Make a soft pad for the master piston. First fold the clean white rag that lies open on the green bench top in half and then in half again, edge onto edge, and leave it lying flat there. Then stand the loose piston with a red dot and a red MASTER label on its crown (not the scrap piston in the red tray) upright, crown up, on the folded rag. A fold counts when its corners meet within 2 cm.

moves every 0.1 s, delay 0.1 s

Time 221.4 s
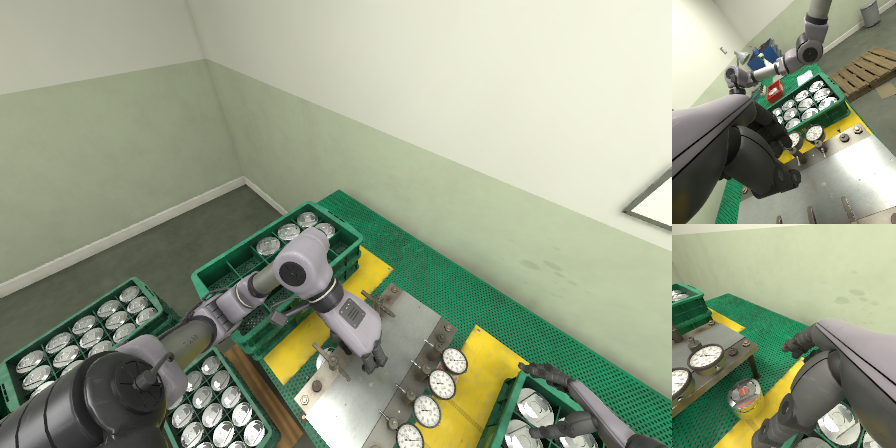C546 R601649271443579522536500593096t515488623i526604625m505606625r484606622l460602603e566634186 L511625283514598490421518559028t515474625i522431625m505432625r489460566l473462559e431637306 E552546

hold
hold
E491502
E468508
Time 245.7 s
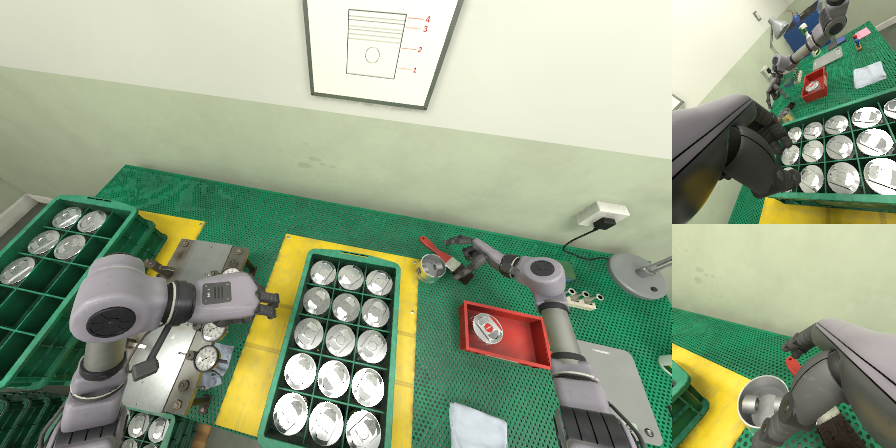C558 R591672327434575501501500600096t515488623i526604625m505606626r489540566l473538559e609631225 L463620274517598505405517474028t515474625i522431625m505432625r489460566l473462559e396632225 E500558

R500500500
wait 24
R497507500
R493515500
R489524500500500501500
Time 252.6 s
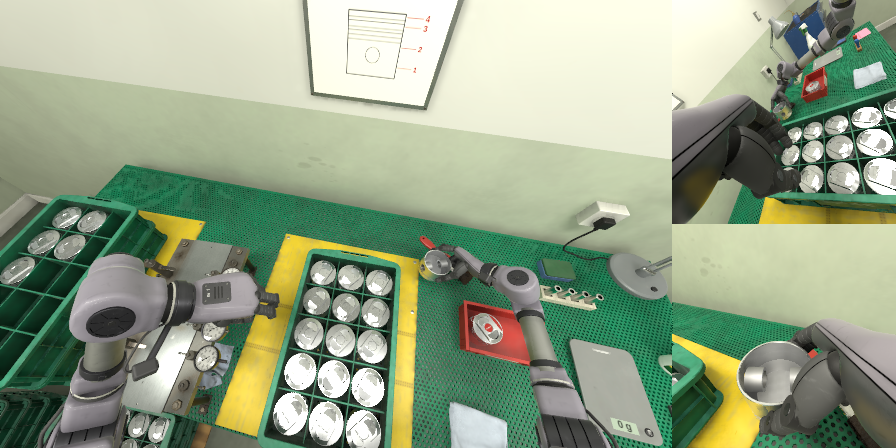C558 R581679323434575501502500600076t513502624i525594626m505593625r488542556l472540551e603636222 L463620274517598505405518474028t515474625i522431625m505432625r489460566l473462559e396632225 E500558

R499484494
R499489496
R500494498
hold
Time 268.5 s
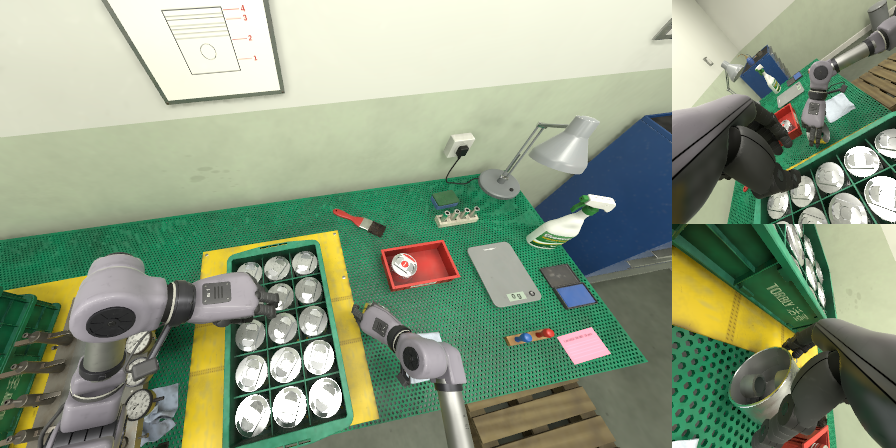C558 R530689285517589543407500536096t515488623i526606624m505607625r489540566l473538559e562649180 L463620274517598505405518474028t515474625i522431625m505432625r489460566l473462559e396632225 E500558

R502496506481499507500
R502496507482499507500
R503497507482499507500
R503499507481500507500
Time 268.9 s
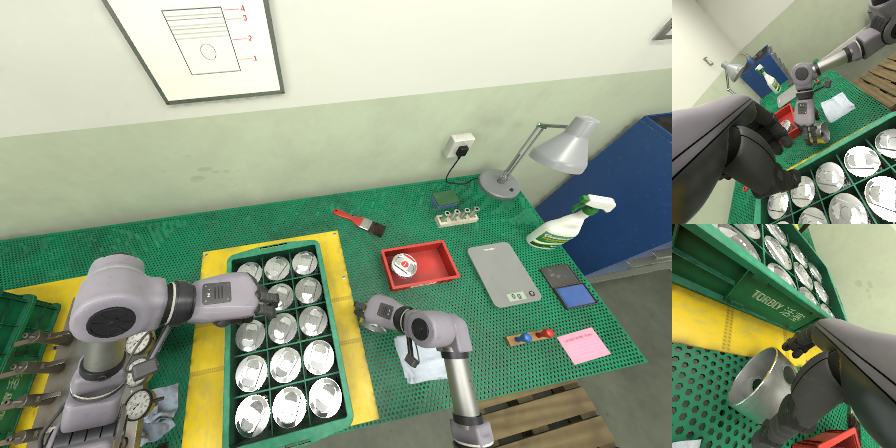C558 R531687287507598518406500535096t515488623i526606624m505607625r489540566l473538559e568651195 L463620274517598505405518474028t515474625i522431625m505432625r489460566l473462559e396632225 E500558

R503500507481500507500
R502500507482499507500
R502501507482499507500
R502502507481500507500
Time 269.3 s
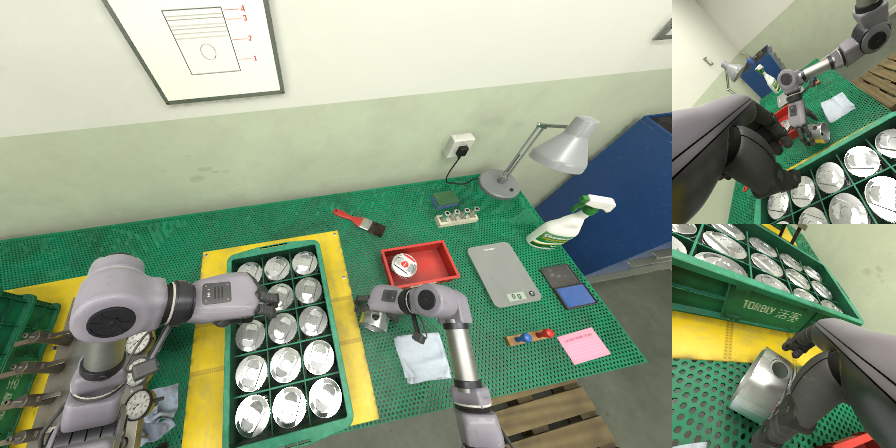C558 R531687289497600492406500534096t515488623i526606624m505607625r489540566l473538559e571650209 L463620274517598505405517474028t515474625i522431625m505432625r489460566l473462559e396632225 E500558

R502502507481500507500
R502502506482499507500
R502503506482499506500
R502505506482500506500
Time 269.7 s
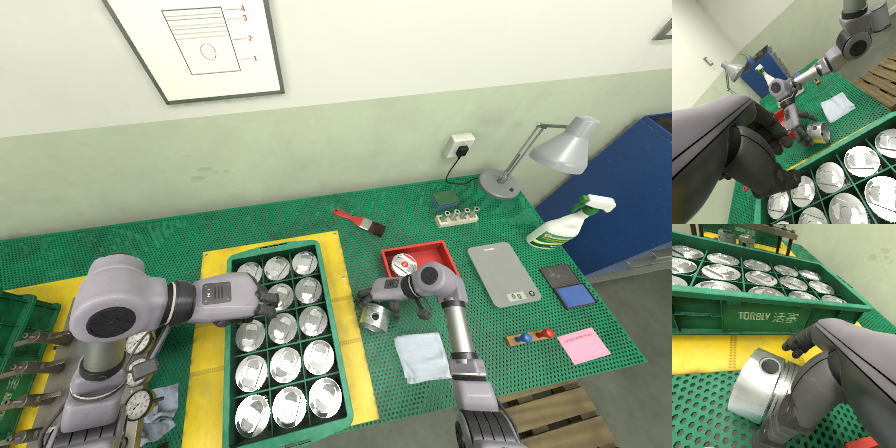C558 R532688290487593465406500533096t515488623i526606624m505607625r489540566l473538559e572648223 L463620274517598505405517474028t515474625i522431625m505432625r489460566l473462559e396632225 E500558

R501506505482500506500
R501507503482500506500
R501506502483499506500
R501505502486499505500
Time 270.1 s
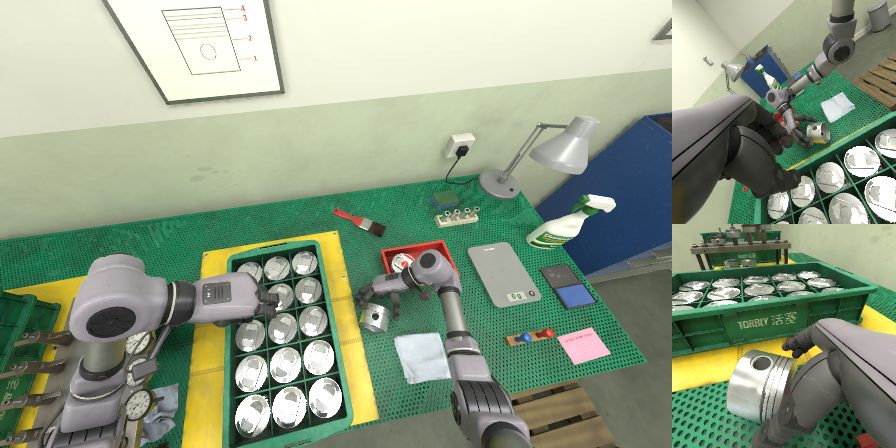C558 R532690291480579442406500533096t515488623i526606624m505607625r489540566l473538559e571644235 L463620274517598505405517474028t515474625i522431625m505432625r489460566l473462559e396632225 E500558

R500503502490500503500
hold
R500501499499500500500
hold
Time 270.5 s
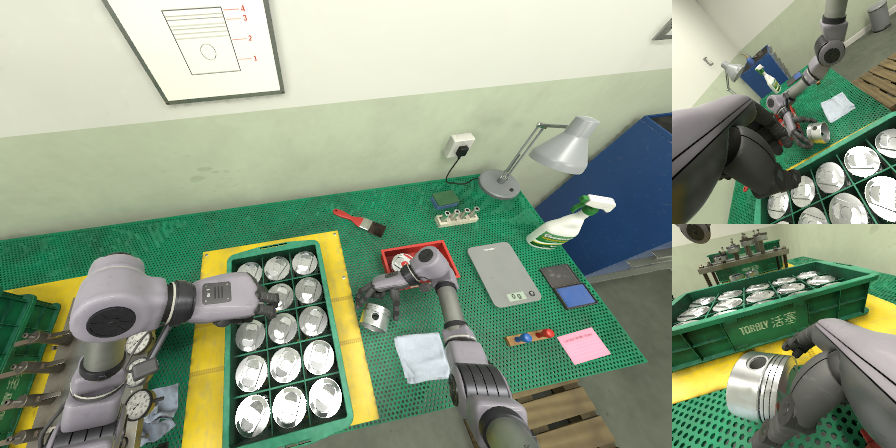C558 R532691291477571433405500533096t515488623i526606624m505607625r489540566l473538559e570640242 L463620274517598505405517474028t515474625i522431625m505432625r489460566l473462559e396632225 E500558

R500500500
hold
hold
hold
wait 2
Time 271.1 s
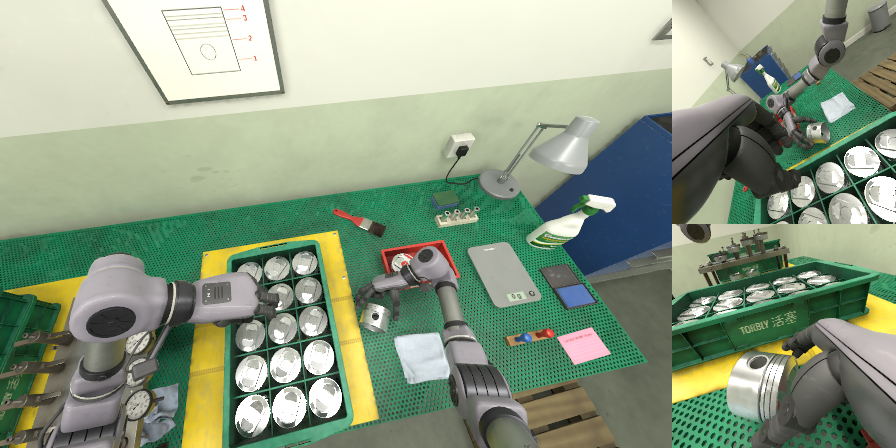C558 R532691291477571433405500532096t515488623i526606624m505607625r489540566l473538559e570641242 L463620274517598505405518474028t515474625i522431625m505432625r489460566l473462559e396632225 E500558

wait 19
R500503497
R500506493
R500506493
R500503496
R500501499
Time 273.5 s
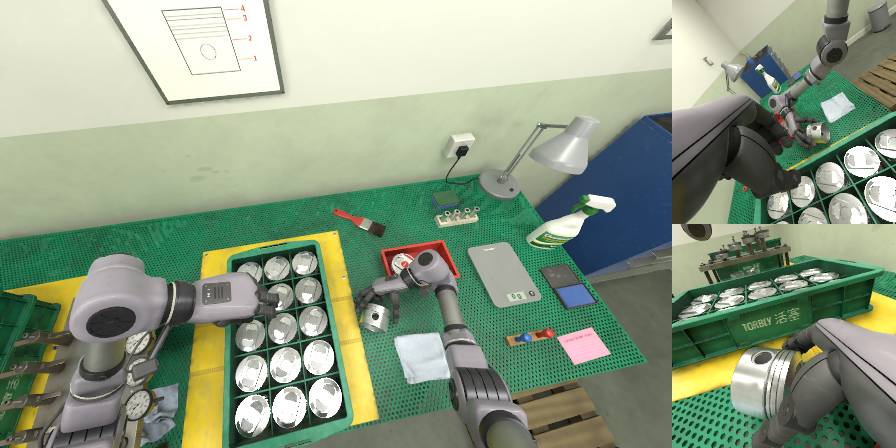C558 R532692289477571433405500532096t515488623i526606624m505607625r489540566l473538559e570641240 L463620274517598505405517474028t515474625i522431625m505432625r489460566l473462559e396632225 E500558

R500501499
hold
hold
hold
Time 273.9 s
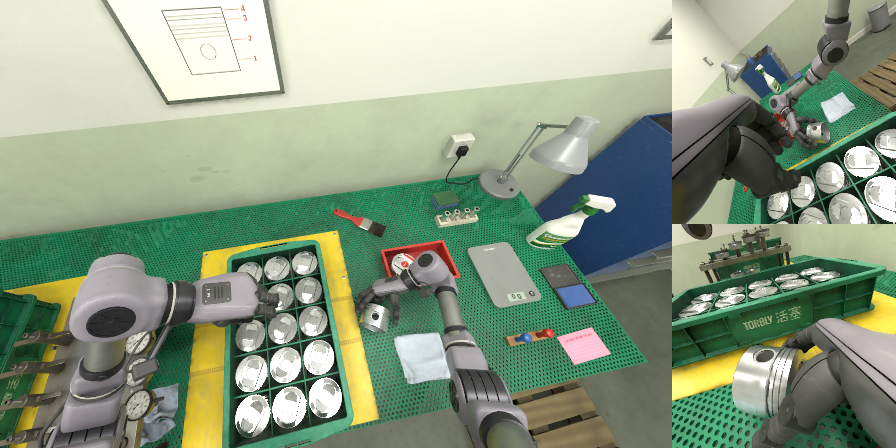C558 R532693289477571433405500532096t515488623i526606624m505607625r489540566l473538559e570642240 L463620274517598505405517474028t515474625i522431625m505432625r489460566l473462559e396632225 E500558

Rt500510502i500497501m500496500
Rt500513502i499493501m500493500
Rt500515501i499490501m500490500
Rt500513500i499490500m500489500
Rt500507500i499490500m500489500
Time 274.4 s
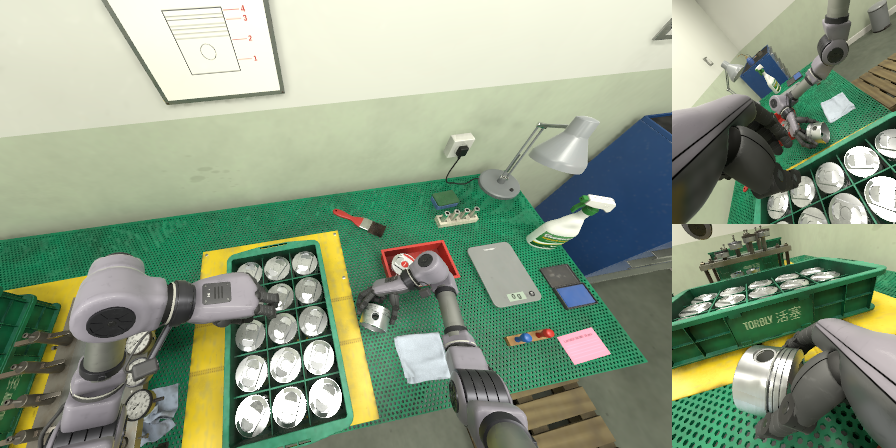C558 R532693289477571433405500532084t515500625i525599626m505600625r489540566l473538559e570642240 L463620274517598505405518474028t515474625i522431625m505432625r489460566l473462559e396632225 E500558

Rt500498500i500501500m500494500
Rt501519500i499492502m500494500r500500499l500500499
Rt502537496i499486501m500488499r500500497l500500497
Rt503549491i498478501m500482498
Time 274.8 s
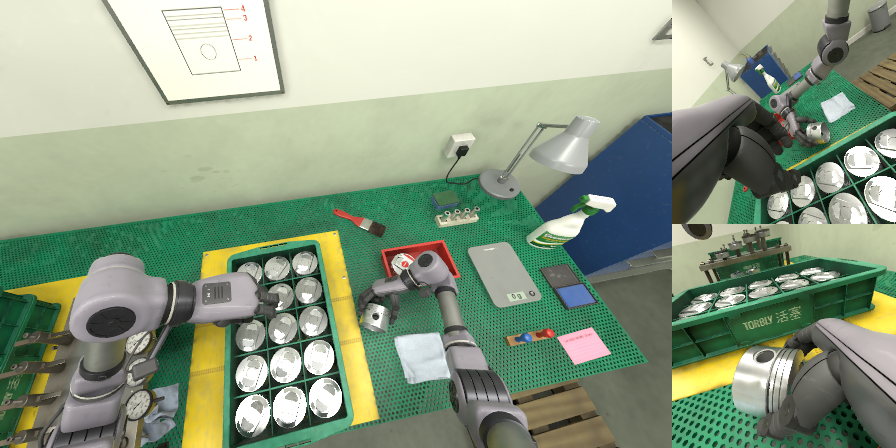C558 R532693289477571433405500532079t515501624i525596625m505594625r489540566l473538559e570642240 L463620274517598505405517474028t515474625i522431625m505432625r489460566l473462559e396632225 E500558

Rm500480498r500500497
Rt504545491i498477501r500500497l500500498
Rm500479498l500500498
Rr500500497l500500498
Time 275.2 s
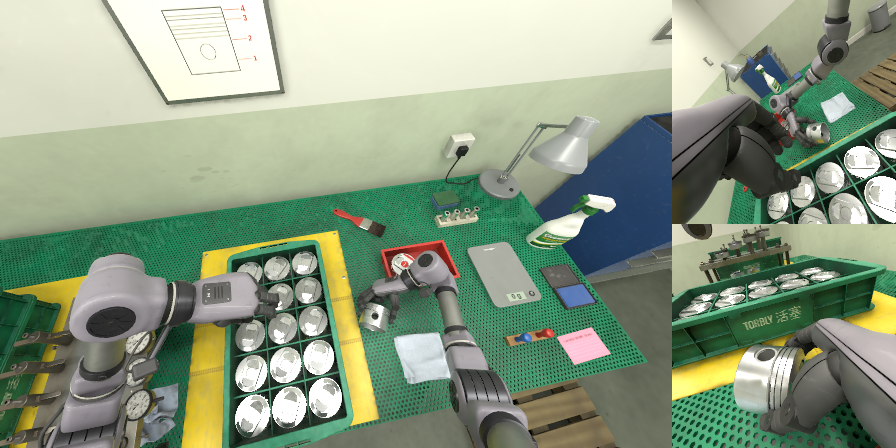C558 R532693289477571433405500532076t514505624i525597625m505595625r489540562l473538556e570642240 L463620274517598505405518474028t515474625i522431625m505432625r489460566l473462559e396632225 E500558

Rr500500497l500501498
hold
Rr500501497l500501498
hold
hold
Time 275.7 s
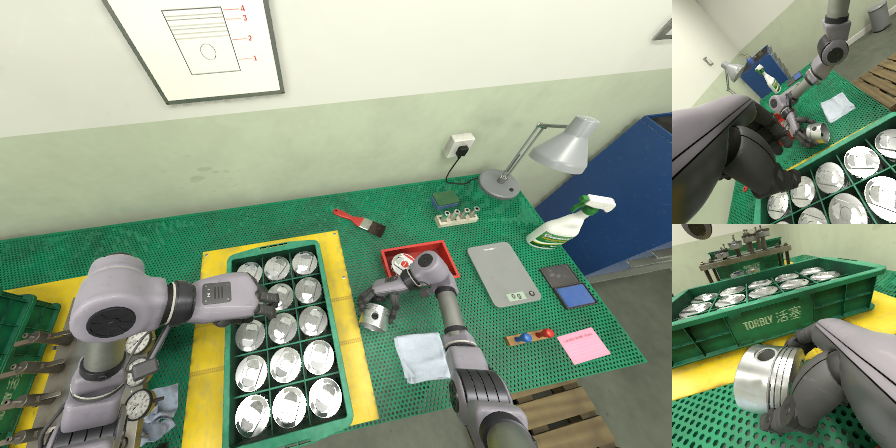C558 R532693289477571433405501532076t514505624i525597625m505595625r488541557l473539553e570642240 L463620274517598505405518474028t515474625i522431625m505432625r489460566l473462559e396632225 E500558

Rt505544491i498476501r500501499l500501499
R499500500
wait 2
R499490500502500500500
R499481499504499499500
R500480498509497497500
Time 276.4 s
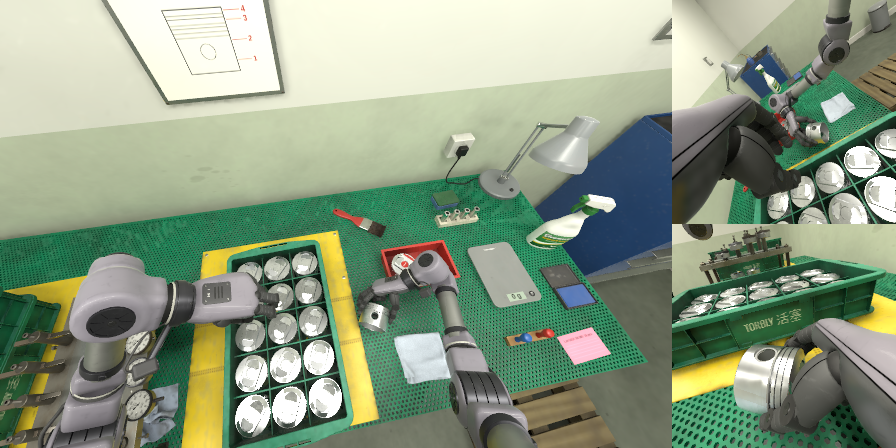C558 R532691289478572434405500532076t514505624i525597625m505596625r488542556l472540552e570642239 L463620274517598505405517474028t515474625i522431625m505432625r489460566l473462559e396632225 E500558

R500483497513496496500
R500487497512497497500
R500491497508498498500
R500495499504499499500
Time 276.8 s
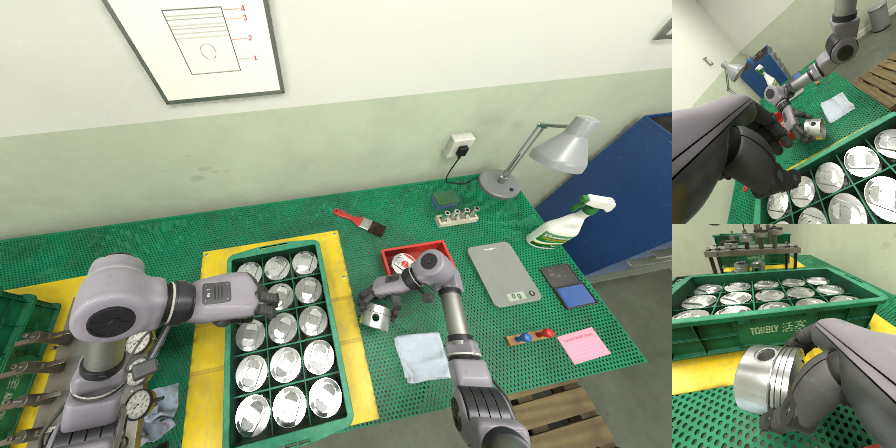C558 R532685288484583446404500528076t515505624i525597625m505596625r488542556l472540552e571645233 L463620274517598505405518474028t515474625i522431625m505432625r489460566l473462559e396632225 E500558

hold
hold
hold
Rt506544491r500501500l500501499
hold
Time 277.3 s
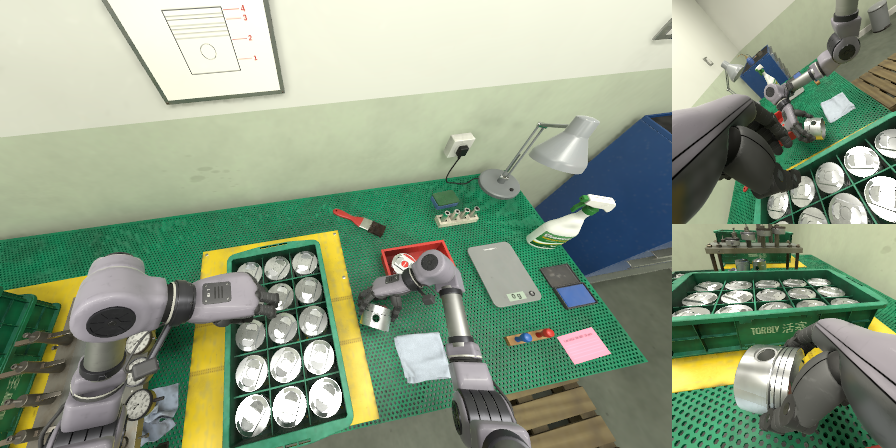C558 R532684288485584448404500528076t515505624i525597625m505596625r488542556l472540552e571645231 L463620274517598505405517474028t515474625i522431625m505432625r489460566l473462559e396632225 E500558

R501499501
hold
hold
R501500500
hold
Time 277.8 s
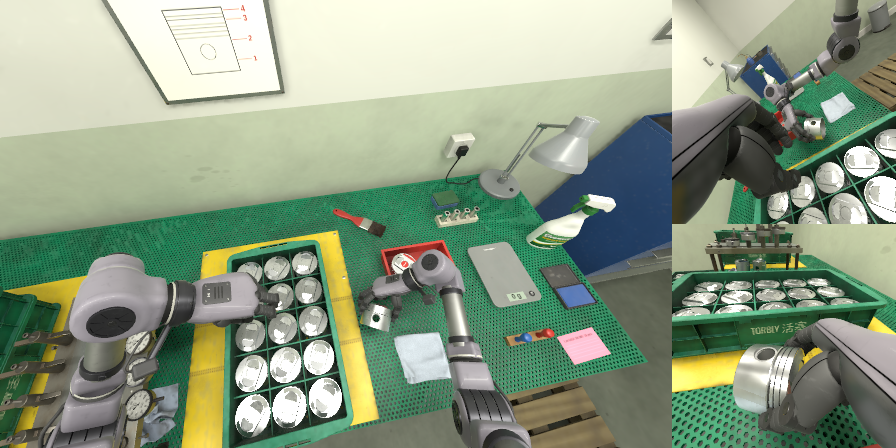C558 R532684288485584448404500528076t516505625i525597625m505595625r488543556l472541551e571645231 L463620274517598505405518474028t515474625i522431625m505432625r489460566l473462559e396632225 E500558

hold
R501498499504499499500
R502497498508498498500
R504497496511497498500
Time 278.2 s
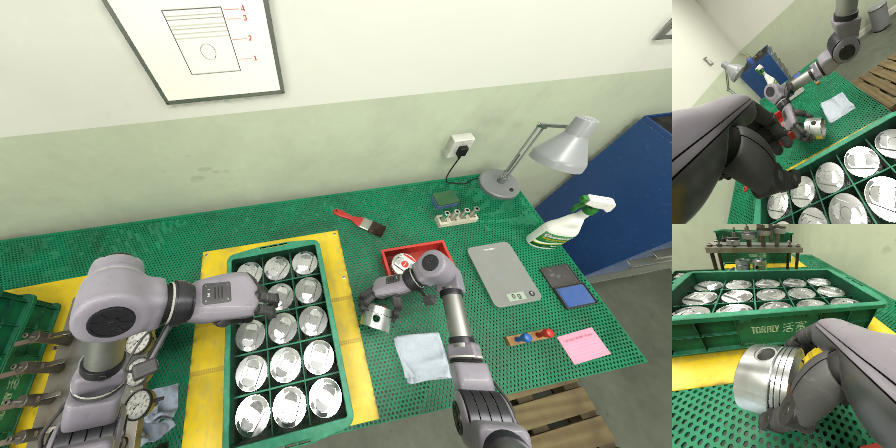C558 R532684288485585449404500527076t516505625i525597625m505595625r488543556l472541551e572646231 L463620274517598505405518474028t515474625i522431625m505432625r489460566l473462559e396632225 E500558

R505496495514497497500
R506496494517497497500
R506496494519496497500
R506496493519496496500
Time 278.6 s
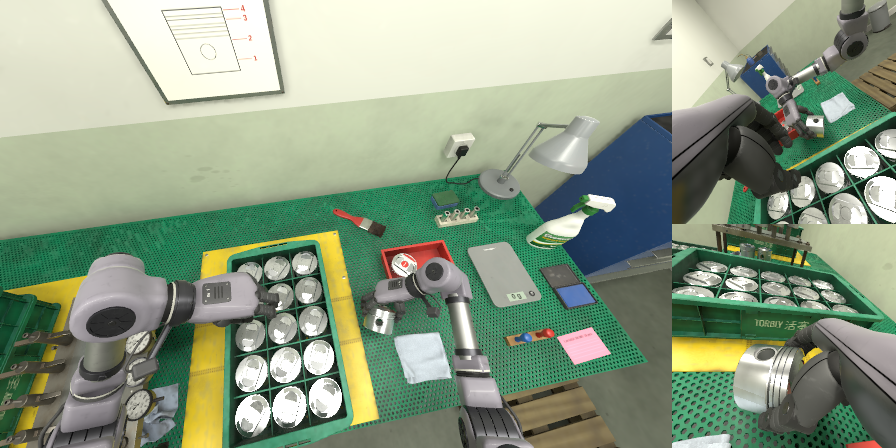C558 R534683286491594467403499523076t516505625i525597625m505595625r488543556l472541551e574647223 L463620274517598505405518474028t515474625i522431625m505432625r489460566l473462559e396632225 E500558

R506496493519496496500
R507496493519496497500
R507497493519496497500
R507497493519496496500
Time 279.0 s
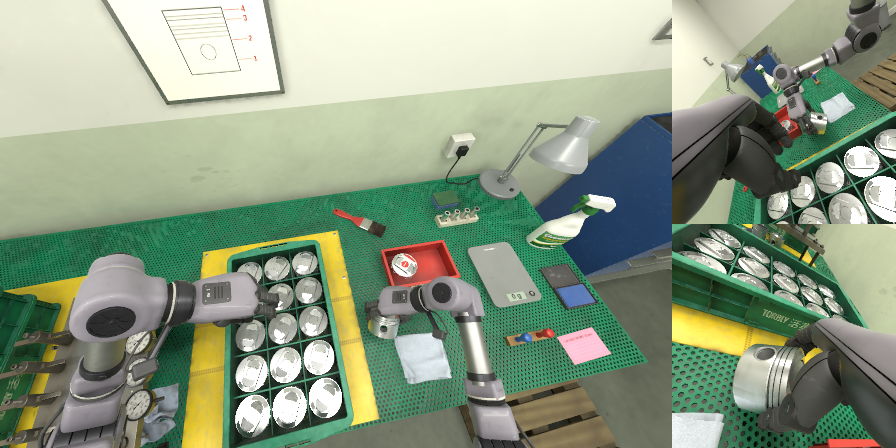C558 R537682284497600494401498517076t516505625i525597625m505595625r488543556l472541551e579649211 L463620274517598505405518474028t515474625i522431625m505432625r489460566l473462559e396632225 E500558

R508498492519496496500
R512498488518495498500t503544491
R517499484518494499500
R523501479519493499500
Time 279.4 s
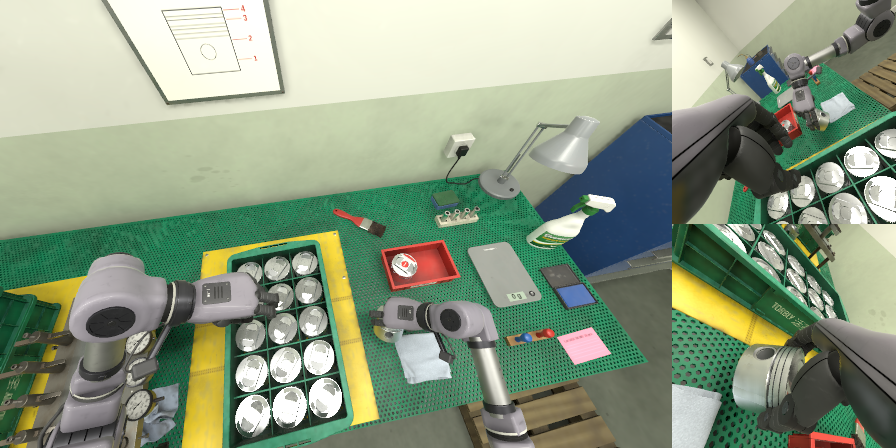C558 R541681282502598521401499510076t517505625i525597625m505595625r488543556l472541551e585647198 L463620274517598505405518474028t515474625i522431625m505432625r489460566l473462559e396632225 E500558

R527503475519493500500
R529503472518492501500
R529503473518492501500
R529503473519491500500
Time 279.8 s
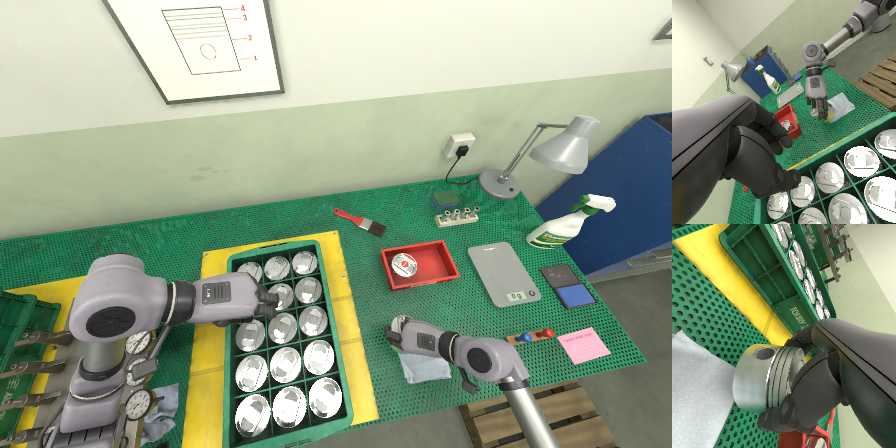C558 R551682273498589546400498500076t516505625i525597625m505595625r488543556l472541551e603635180 L463620274517598505405518474028t515474625i522431625m505432625r489460566l473462559e396632225 E500558

R529504474518492500500
R525507478515494500500t502543491
R519510485512496499500
R509513493507498499500
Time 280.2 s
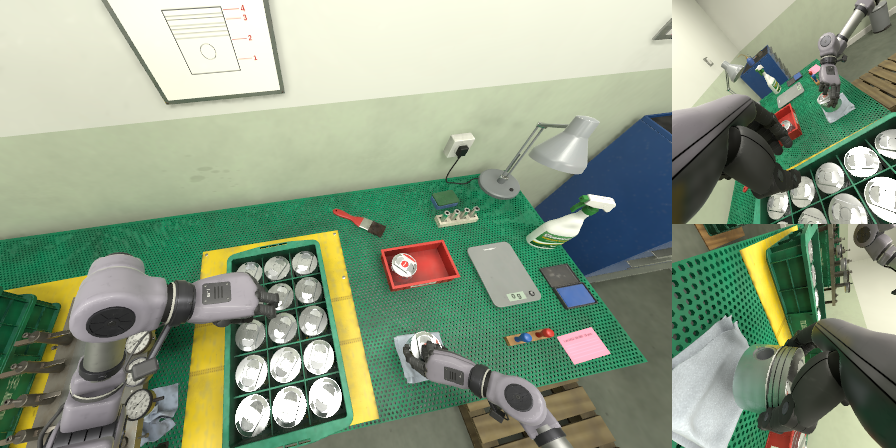C558 R563683263491575566401499488076t516505625i525597625m505595625r488543556l472541551e614620167 L463620274517598505405518474028t515474625i522431625m505432625r489460566l473462559e396632225 E500558

R503514497503499500500
R500509500
hold
hold
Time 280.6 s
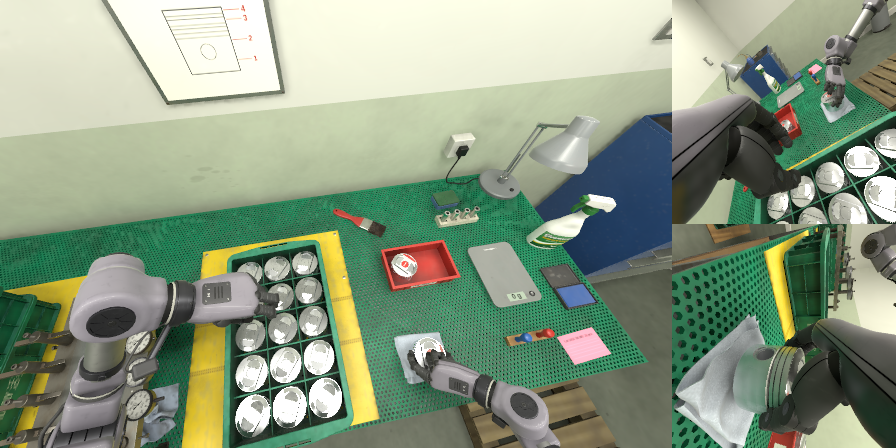C558 R565688261490570570401500486076t516505624i525597625m505595625r488543556l472541551e611621163 L463620274517598505405517474028t515474625i522431625m505432625r489460566l473462559e396632225 E500558

R500499500
R500500500
R500502500
R500505500
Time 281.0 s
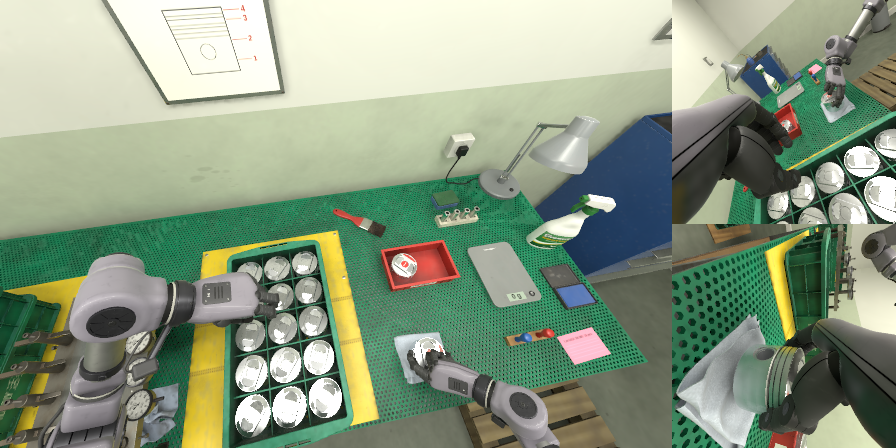C558 R565689261490571570401500486076t516505624i525597625m505595625r488543556l472541551e610622163 L463620274517598505405517474028t515474625i522431625m505432625r489460566l473462559e396632225 E500558

R500506500
R500505500
R500504500
R500504500
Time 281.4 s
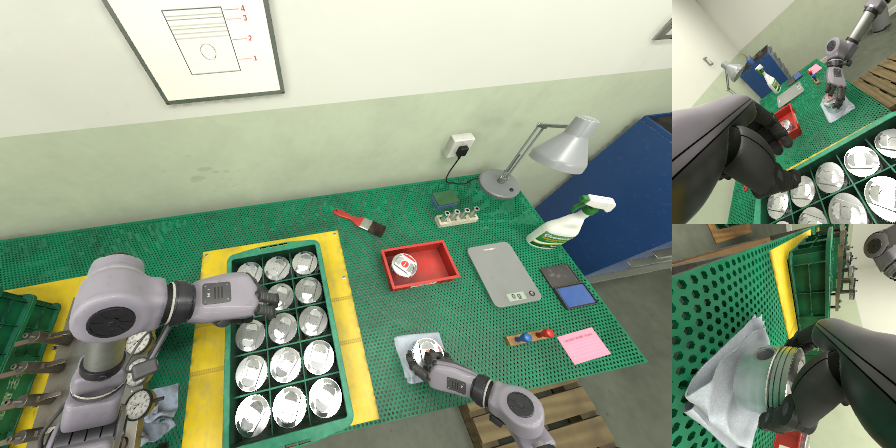C558 R565691261490571570401500486076t516505624i525597625m505595625r488543556l472541551e608623163 L463620274517598505405517474028t515474625i522431625m505432625r489460566l473462559e396632225 E500558

R500503500
R500502500
hold
hold
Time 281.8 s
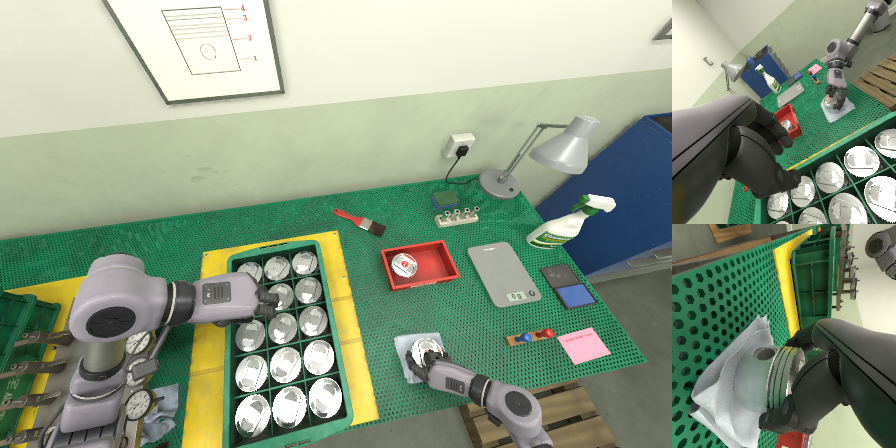C558 R565692261490571570401500486076t515505624i525597625m505596625r488543556l472541551e607624163 L463620274517598505405517474028t515474625i522431625m505432625r489460566l473462559e396632225 E500558

hold
R501501500
hold
R500501500
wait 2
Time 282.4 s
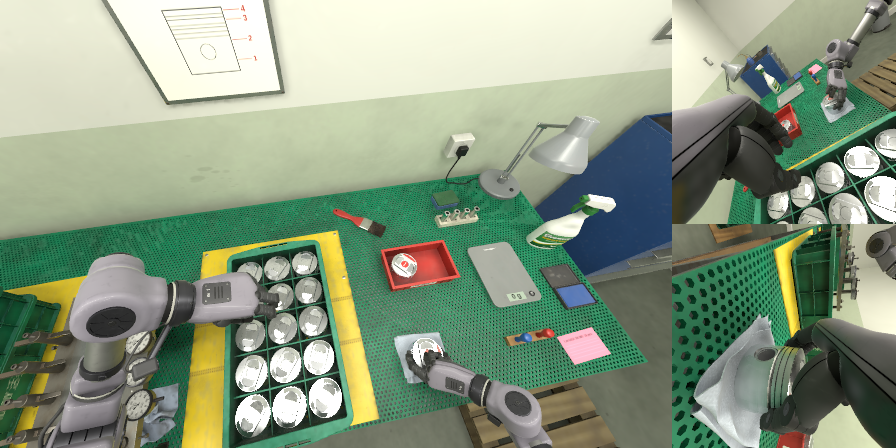C558 R565693261490571570401500486076t514505624i525597625m505596625r488543556l472541551e607625163 L463620274517598505405518474028t515474625i522431625m505432625r489460566l473462559e396632225 E500558

hold
R500499500
R500498500
R501498500500499500500
R501499500500497500500
R501499500500496500500t505543491
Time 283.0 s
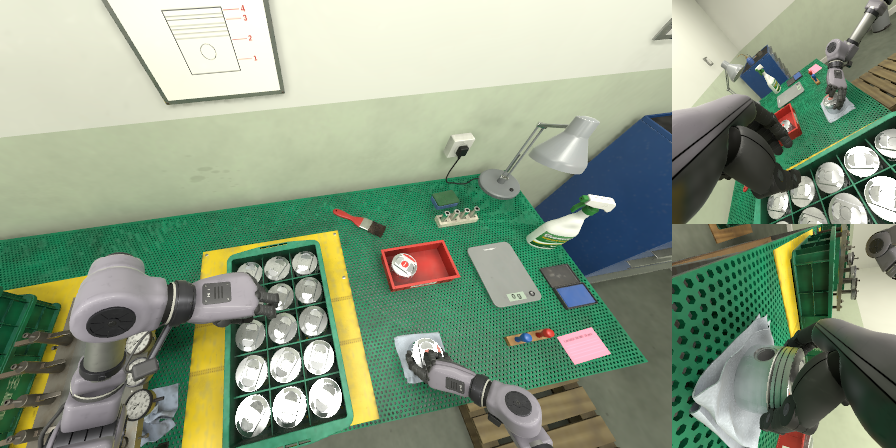C558 R565692261490571570401500485076t514505624i525597625m505596625r488543556l472541551e607624163 L463620274517598505405517474028t515474625i522431625m505432625r489460566l473462559e396632225 E500558

R500499501500496500500
hold
hold
hold
